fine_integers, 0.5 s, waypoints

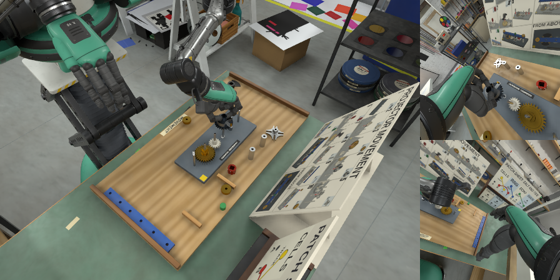R 418 -106 324, 0 0 -100, 100 0 0, 96, tips 15 -12 123, 21 106 124, 4 106 125, -13 107 122, -28 104 102. L 517 146 106, 2 6 -100, -40 -91 -6, 4, tips 18 -33 106, 18 -59 108, 7 -45 63, -10 -43 56, -22 -42 51. Base. Camera 875 -282 724, -43 44 -79, 71 70 1
41787,-10606,32427,22204,22215,-34,9600,1495,-1195,12309,2112,10563,12425,395,10617,12531,-1255,10667,12163,-2815,10435,10224,51714,14563,10597,-30141,6375,-91,361,1802,-3328,10618,1821,-5881,10788,670,-4496,6265,-1007,-4330,5564,-2200,-4206,5099,0,0,0

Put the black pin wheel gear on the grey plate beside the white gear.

41758,-10619,32466,22203,22214,-27,9600,1493,-1193,12310,2112,10562,12425,393,10616,12531,-1256,10666,12164,-2816,10434,10224,51696,14534,9825,-30083,6500,-105,0,1702,-3928,10318,1933,-5188,10421,673,-4498,6257,-1018,-4355,5537,-2128,-4125,5089,1,-1,-1
